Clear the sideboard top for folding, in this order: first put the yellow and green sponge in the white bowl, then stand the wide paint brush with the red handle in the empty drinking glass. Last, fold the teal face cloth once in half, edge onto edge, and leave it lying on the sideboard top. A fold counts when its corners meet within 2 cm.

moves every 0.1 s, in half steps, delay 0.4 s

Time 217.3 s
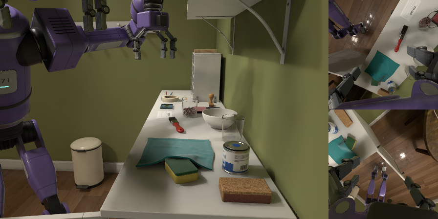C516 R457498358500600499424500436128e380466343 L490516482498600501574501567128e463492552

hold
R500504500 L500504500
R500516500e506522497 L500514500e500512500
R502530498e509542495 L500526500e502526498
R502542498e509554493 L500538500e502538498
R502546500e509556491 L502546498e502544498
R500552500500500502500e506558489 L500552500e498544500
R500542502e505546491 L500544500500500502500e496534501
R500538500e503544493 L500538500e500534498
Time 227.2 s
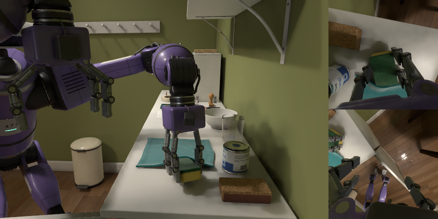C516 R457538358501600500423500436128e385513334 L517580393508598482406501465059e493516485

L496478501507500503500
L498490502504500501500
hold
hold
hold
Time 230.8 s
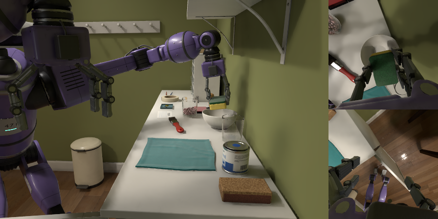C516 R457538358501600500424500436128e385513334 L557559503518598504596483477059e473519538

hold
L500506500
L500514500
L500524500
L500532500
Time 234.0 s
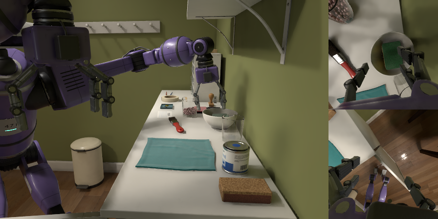C516 R457538358500600500424500436128e385513334 L546566503514599505599486494082e467521545

L443504487498486510500
L463504494497490509500
L481502497
hold
hold
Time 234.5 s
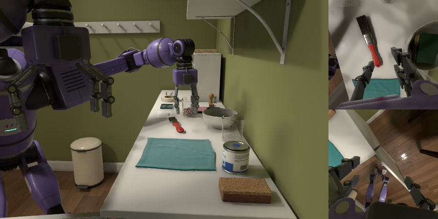C516 R457538358501600500423500436128e385513334 L520568497503600503599497516056e458523553

hold
L500508498
L501516496
L501528496
L499540496
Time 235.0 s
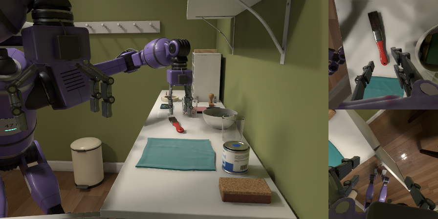C516 R457538358501600500424500436128e385513334 L515568496499600502598500520056e457523554

L499548496
L501550496
L501544496
L498532498
L498520500
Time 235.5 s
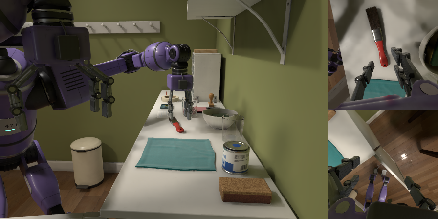C516 R457538358501600500423500436128e385513334 L515574495499600502598501520056e457524555

L500512502e498496500
Le500492498
L500502500
hold
L498500500500500500460
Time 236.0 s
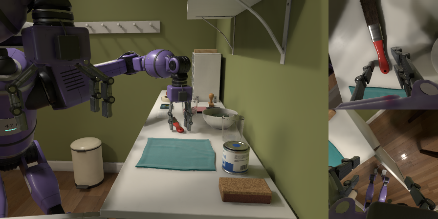C516 R457538358501600500424500436128e385513334 L515585494499600502598501520056e457525555

L500500500500500500460
L500500500500500500460
hold
hold
L500500500500500500460
L500500500500500500466
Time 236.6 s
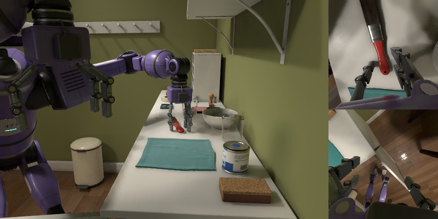C516 R457538358501600500424500436128e385513334 L515585495499600502598501520056e457524555

hold
hold
hold
L500490500
L500478500
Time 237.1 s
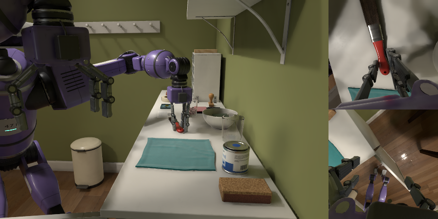C516 R457538358501600500424500436128e385513334 L515585495499600502598501520029e457524555

L507460493496500499500
L518444483490500498500
L528432473481500497500
L536426468475500496500
L544422461471498494500
L554420455467498493500e524502482
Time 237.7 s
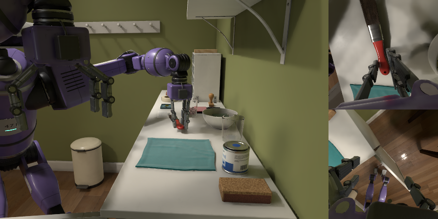C516 R457538358501600500424500436128e385513334 L516581494499600501598500520029e457525555

L559420452462500492500e525500480
L559422452462500492500e527502478
L559424450462498490500e525504478
L561426450460498490500
L561430448458498490500
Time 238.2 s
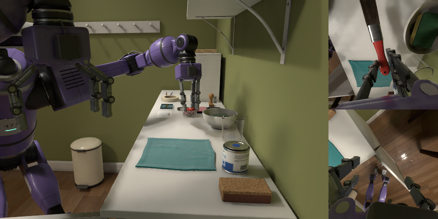C516 R457538358501600500424500436128e385513334 L527560484504597476598501521029e462526551

L562438446456498489500
L568446443454498489500
L570454443450498490500
L568466445452496489500e517510481
L561478452458496488500e516508483
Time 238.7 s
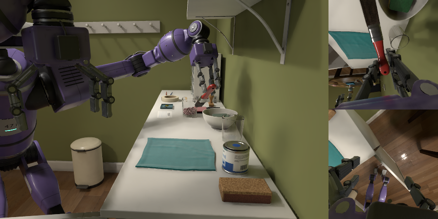C516 R457538358501600500423500436128e385513334 L543539470511580442598502520029e470527544

L543486463470498490500
L527492478481498495500
L513498490
hold
L500500500500498500500
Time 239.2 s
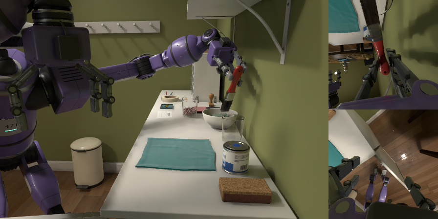C516 R457538358501600499424500436128e385513334 L563527454518544412598501521029e477529536

hold
hold
L498506500
L498514500
L500524502
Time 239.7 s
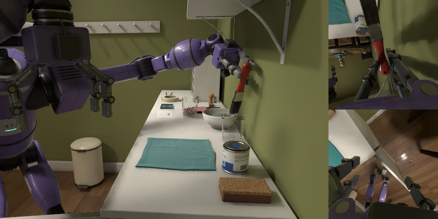C516 R457538358501600500423500436128e385513334 L565526452520539410598501522029e478530535

L499532506
L498540510
L496546513
L496548513
L498548512
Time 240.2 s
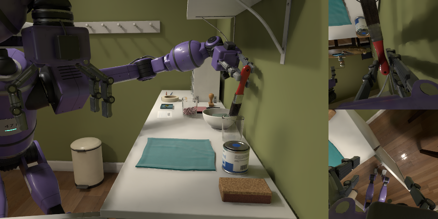C516 R457538358501600500424500436128e385513334 L565529452520539410598501522029e477531536

L500544510
L500538510
L499530508e499524504
L499522506e502524498
L500516502e502522498
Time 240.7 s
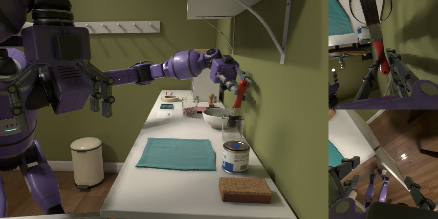C516 R457538358501600500424500436128e385513334 L564542455520538410598501522029e475537540

L500508500500500500525e502516498
hold
L500502500
hold
hold
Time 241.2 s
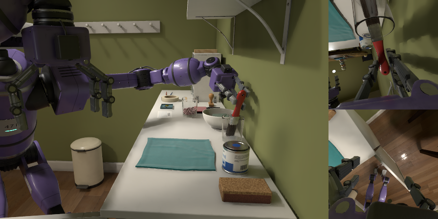C516 R457537358501600500424500436128e385513334 L564550457520539410598501522029e474544540

hold
hold
hold
R504504510500502500500e502496502 L499494508
R509510519500506500492e501488504 L497488517e499496504
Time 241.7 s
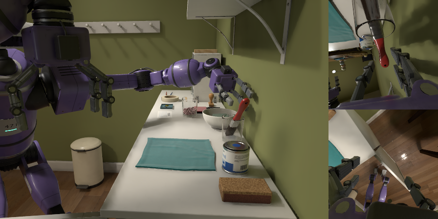C516 R457538358501600500424500436128e385513334 L564550457520539410598501522054e474544540

R513518530500512500500e499476508 L488484528502500500500
R519524542500516498484e502470512 L475486536506500499500
R523528555499520496500e509468517 L457490535514502500500
R526532563502524498480e517480520 L440498530524502500504
R531534568502526498500e528496522 L422510516534504499500
R533540570501524496489e538508524 L408524506542506499500
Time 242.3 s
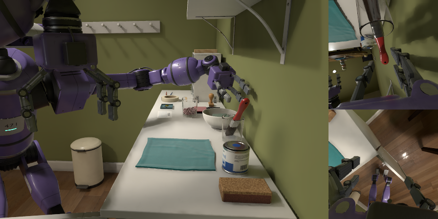C516 R459541363501600499419500441127e386510335 L563547462520540410598501522054e473544542

R533538570501524496500 L401532503547506501500
R529538570501526496489 L397538504547508501503
R527536571501526496500 L397538502547508501500
R527536569501526496490 L396536498549508502500
R525536569502526498500 L396536496549510504500
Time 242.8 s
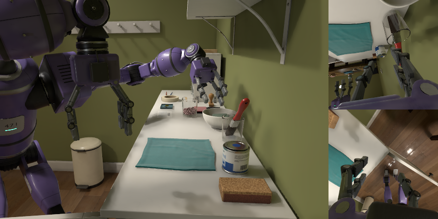C516 R468550381503600499408502461094e392506341 L542550467519564426598493519055e462539552

R525536569504524497490 L398536496547510505500e501456494
R525536569501524496500 L398538496548510507500
R525534567501524496493 L396540496548510507500
R525528559501520496500 L404534497542510508500
R523526545502518498500 L417528501536508509500
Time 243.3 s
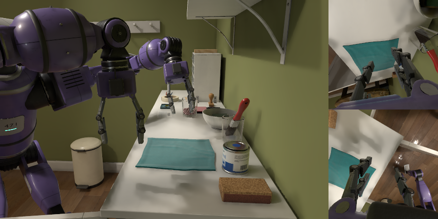C516 R475561401505600499401505486075e403509350 L514560468515591461599488508057e455529557

R517518532502512498500 L441520499525506506506
R510512523502508498500e506498513 L465512497517504503500
R504504512 L484506499
R501500504502500498503
R500500500500500500503 L498500500500500502497
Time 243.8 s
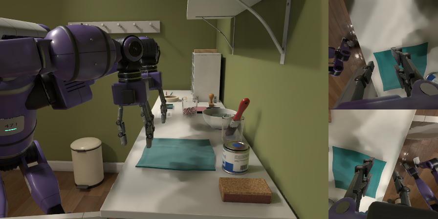C516 R483569416507600498400507506063e413512361 L489568468509600497600491497057e460520551

R500500498500500500503
R500500500500500500497
L500500500500500502507
hold
hold
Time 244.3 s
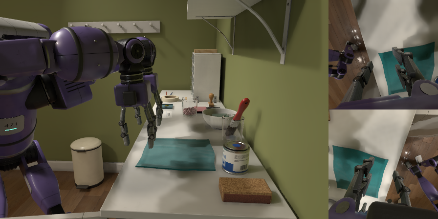C516 R483570419508600499401508508066e414512363 L486569467508600502600492495063e463518549

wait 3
R500504500500500500496 L500504498500500500496
R502508500500500500487 L500510498500500500487
R502514498 L502516498
R501520496500500500474 L502520500500500500475
R499526496 L502524498
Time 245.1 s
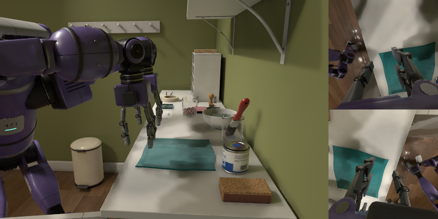C516 R483570419508600499401508508060e414512363 L486569467507600502600493495060e463518549

R499528496500500500488 L502526498500500498492
R500532498 L501530496
R500534498 L500534498
R500532500 L500532500
R498528500 L500528500
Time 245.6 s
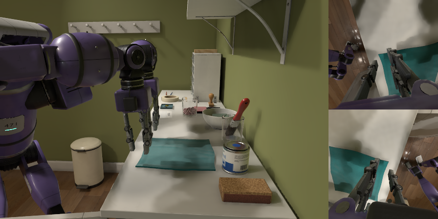C516 R484575418508600499401508508032e414515362 L486575467507600503600493495032e463518549

R498520500 L500520502e500510500
R498512500500500500503 L500512500498502500503e500516500
R498504500500500500503 L500504500498500500503
R500500500500500500503 L498502500500500500503
R500500500500500500503 L498500500500500500503
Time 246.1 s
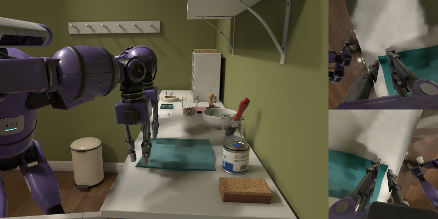C516 R483583418508600499401508508028e415519361 L486583466508600503600493495027e463519548

R500502500500500500495 L500500500500500500496
hold
hold
R500498500500500500505
hold
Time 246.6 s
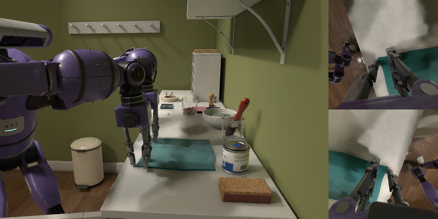C516 R483585418508600499401508508031e415520361 L486584466507600502600493495030e463521549

R500500500500500500515
hold
R500500500500500500493
hold
hold
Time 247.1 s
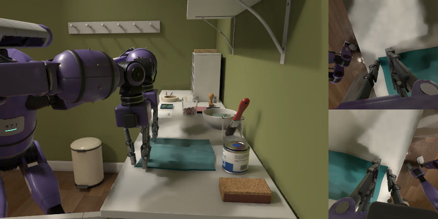C516 R483585418508600499401508509028e415520361 L486584467507600502600493495026e463521549

hold
hold
R500502500
R500504500 L502504500
R500508500 L502506500
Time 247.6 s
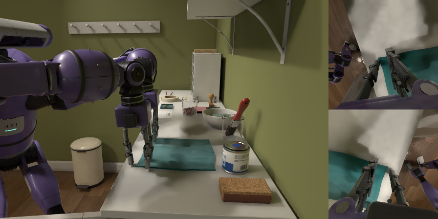C516 R483585418508600499401508509041e415520361 L486584467507600502600493495026e463521549

R502508500 L500506500
R502508500500500500490 L502506500500500500490
R506508501 L506506501
R510508500500500500490 L510504500500500500490
R512508498 L512506500500500500490
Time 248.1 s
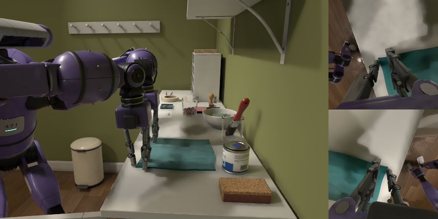C516 R483586418508600499401508509026e415521361 L486585466507600502600493495026e463521549

R510506498500500502492 L510504498502500502492
R512506498500500500492 L510504498502500502492
R510506498 L510506500500500500492
R506506499498500500495
hold
